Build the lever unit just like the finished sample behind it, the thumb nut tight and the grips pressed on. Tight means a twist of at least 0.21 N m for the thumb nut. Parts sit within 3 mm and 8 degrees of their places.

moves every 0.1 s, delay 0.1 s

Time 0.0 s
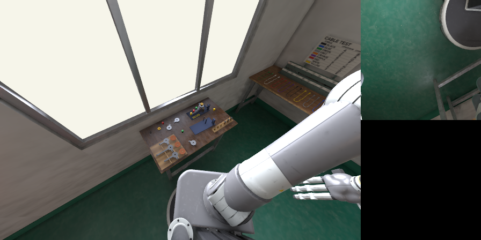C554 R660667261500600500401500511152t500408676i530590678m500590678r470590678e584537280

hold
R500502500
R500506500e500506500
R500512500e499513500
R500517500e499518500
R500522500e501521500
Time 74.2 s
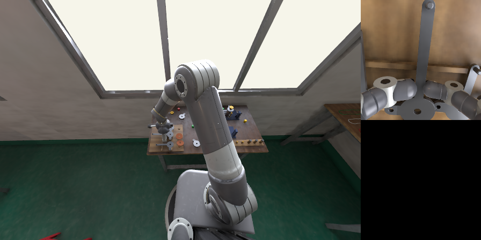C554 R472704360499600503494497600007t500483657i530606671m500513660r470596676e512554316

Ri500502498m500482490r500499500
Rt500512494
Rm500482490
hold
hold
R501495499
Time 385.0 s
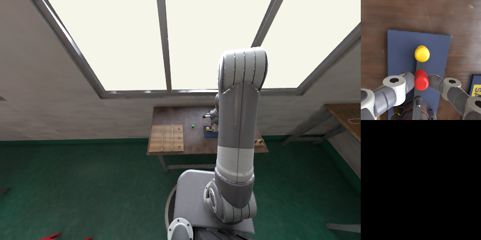C554 R563693371500600502499498600014t500480675i530608670m500518678r470595676e538545314

R500503500
R500504500
R500504500
R500506500
R500507500
R500508500
R500509500
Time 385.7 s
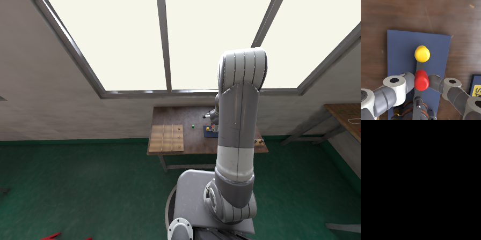C554 R563694371500600503499497600014t500481675i530608670m500518677r470595676e538546315

R500510500
R500511500
hold
R500511500
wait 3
R500510500
R500509500
R500508500e497504505
R500506500
R500504500
R500502500
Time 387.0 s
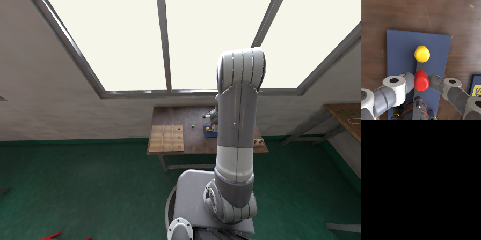C554 R563694371500600503499497600014t500481674i530608670m500518677r470595676e538546315

R500500500
R500499500
R500498500
R500497500
hold
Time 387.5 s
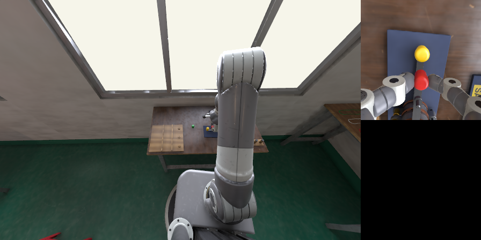C554 R563693370500600502499498600014t500480675i530608670m500518677r470595676e537546314

R500497499
hold
hold
R500500500
R500499500
R500498500
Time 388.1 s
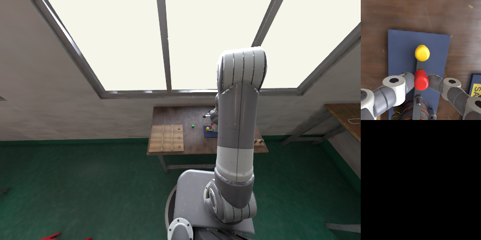C554 R563693371500600502499498600014t500480675i530608670m500518677r470595676e537545314

R500497500
R500496500
R500495500
R501496500
R501497500
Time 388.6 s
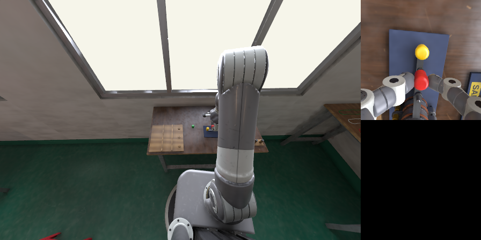C554 R563690371500600502499498600014t500480675i530608670m500518677r470595676e537544313

R500498500
R500498500
hold
R500501500
R500502500
